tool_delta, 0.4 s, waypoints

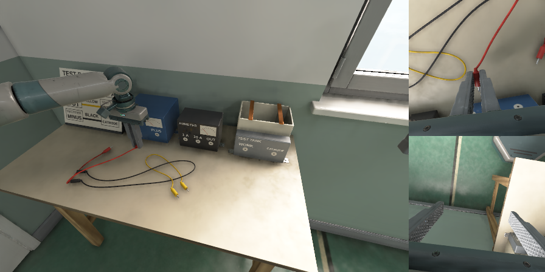R 464 251 249, 0 100 0, -97 0 23, 128. L -262 494 535, -1 100 0, -96 -1 29, 12. Base. Head 14 40. Camera 1365, 0 65 76, 100 0 0

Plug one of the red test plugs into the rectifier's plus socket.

R500500500500500500500 L444473519501500495488 B500500500
